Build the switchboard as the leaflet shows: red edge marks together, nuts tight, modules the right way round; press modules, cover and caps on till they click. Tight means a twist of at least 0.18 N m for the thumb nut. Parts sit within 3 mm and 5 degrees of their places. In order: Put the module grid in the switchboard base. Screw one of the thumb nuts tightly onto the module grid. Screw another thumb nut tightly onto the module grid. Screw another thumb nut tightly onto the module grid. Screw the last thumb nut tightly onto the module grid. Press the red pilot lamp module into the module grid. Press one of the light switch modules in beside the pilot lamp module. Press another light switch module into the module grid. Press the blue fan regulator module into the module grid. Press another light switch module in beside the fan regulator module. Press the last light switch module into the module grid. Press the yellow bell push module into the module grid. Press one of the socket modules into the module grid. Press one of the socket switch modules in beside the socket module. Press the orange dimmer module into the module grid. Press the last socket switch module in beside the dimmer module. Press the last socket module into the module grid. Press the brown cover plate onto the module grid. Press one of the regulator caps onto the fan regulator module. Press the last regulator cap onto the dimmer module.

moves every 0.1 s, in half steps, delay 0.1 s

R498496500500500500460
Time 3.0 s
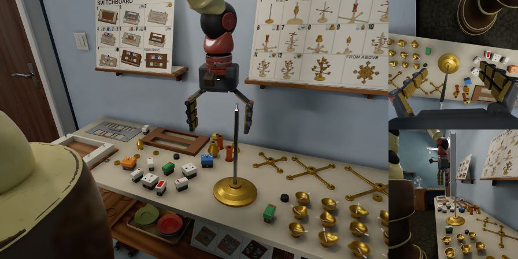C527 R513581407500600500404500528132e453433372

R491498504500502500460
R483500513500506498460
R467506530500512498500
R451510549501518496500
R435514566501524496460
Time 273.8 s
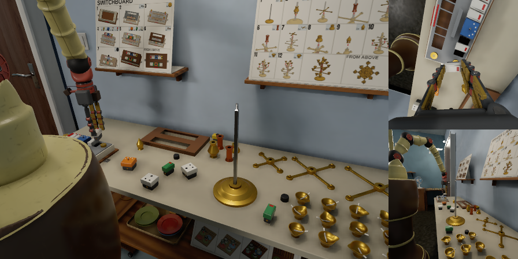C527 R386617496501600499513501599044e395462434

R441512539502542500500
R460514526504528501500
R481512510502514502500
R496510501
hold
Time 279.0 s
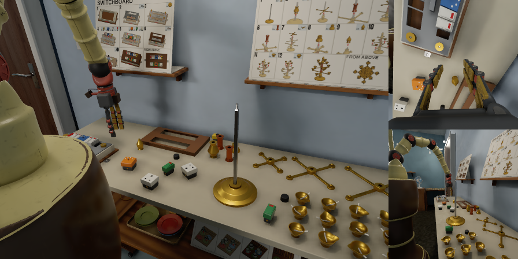C527 R412622504502600505502495600057e411468438

R624500493504462493500
R622502491504462493500
R620500490504464493500
R623498489504464493500
R625496489504462493500
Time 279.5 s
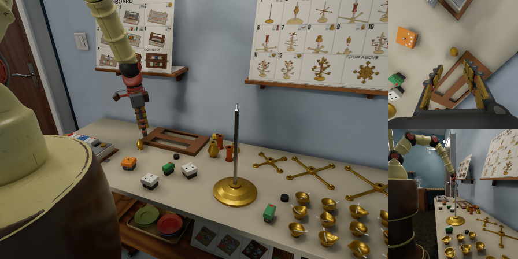C527 R441623503504600509472493596057e425468437

R629496488502462492500
R629494490502462492500
R628494494502464492500
R625494499502464490500
R625494508504464491500
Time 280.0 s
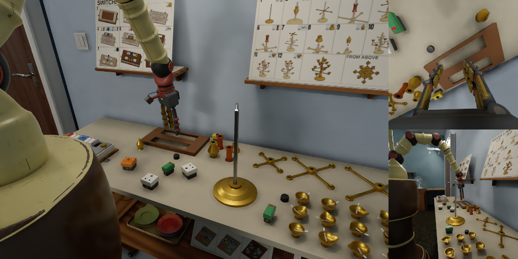C527 R477623502506599513439493579057e446472433

R622498511502462490500
R621500517502464490500
R614500524502466490500
R603504523502468490500
R582508519502474492500
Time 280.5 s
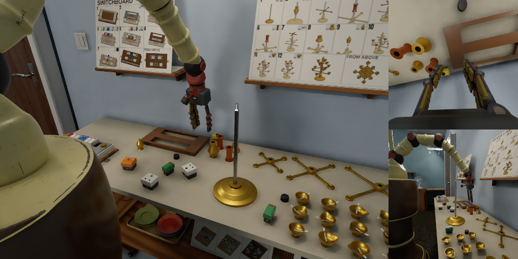C527 R505623506508598516418497558057e459480432

R556510514501482494500
R529510508501490494500
R509510504
hold
hold
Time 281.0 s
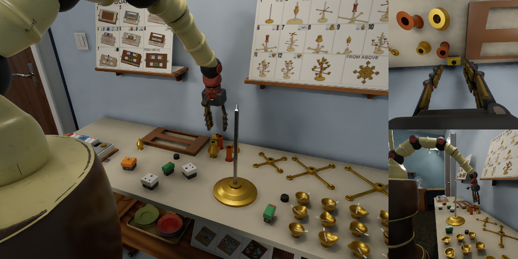C527 R519627510509598518411500545057e466489433

hold
R498496498
hold
hold
R496496499
R494496499
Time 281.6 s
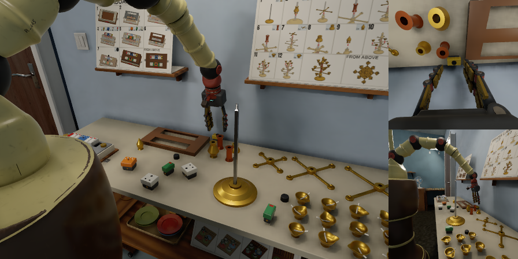C527 R519627510510598518411500545057e466489433

R494496499
hold
hold
hold
R498502500
R498510502
